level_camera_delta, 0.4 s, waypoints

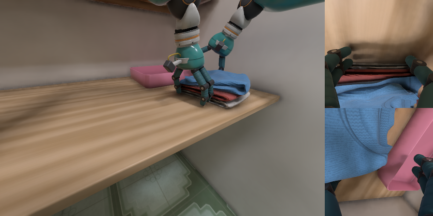R 176 83 517, -39 86 33, -81 -49 32, 117, tips 0 -67 146, 12 67 147, -12 67 147. L 93 130 346, 21 97 15, -60 1 80, 93, tips 0 56 145, 12 -55 147, -12 -54 147. Base. Head 2 28. Camera 953, 0 47 88, 100 0 0

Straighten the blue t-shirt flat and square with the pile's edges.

R497513496498501504508t500492498i500500499m500500499 L502499501500501499501t500500500i500500500m500499500 B500500500 E500500
